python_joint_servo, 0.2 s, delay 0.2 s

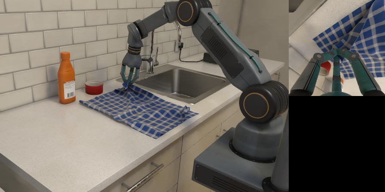R joints 9 47 70 -16 60 -145, 707 -103 985, 19 -3 -98, -49 86 -12, 0, tips 0 -6 147, 7 2 148, -8 3 148. Torso joints 536. Camera -139 882 1412, 56 -74 -36, -78 -62 5
arm.servo_j([0.158, 0.816, 1.228, -0.286, 1.055, -2.538])
arm.gripper.move(0.000)
arm.move_thumb(0.000, -0.006, 0.147)
arm.move_index(0.007, 0.002, 0.148)
arm.move_middle(-0.008, 0.003, 0.148)
torso.move(0.536)

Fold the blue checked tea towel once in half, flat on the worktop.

arm.servo_j([0.266, 0.907, 1.040, -0.097, 1.286, -2.588])
arm.gripper.move(0.010)
arm.move_thumb(0.000, 0.009, 0.139)
arm.move_index(-0.013, -0.007, 0.135)
arm.move_middle(0.013, -0.008, 0.134)
